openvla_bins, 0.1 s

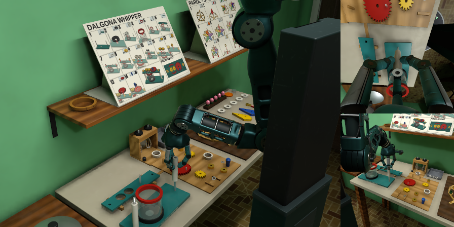R 18 183 1313, -1 88 48, 42 44 -79, 14, tips 0 -15 152, 13 8 152, -13 8 151. Base. Camera 1698, 0 -89 -45

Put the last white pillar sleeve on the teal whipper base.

128 129 128 128 128 128 0 128 128 129 128 128 128 128 128 128 128 128 128
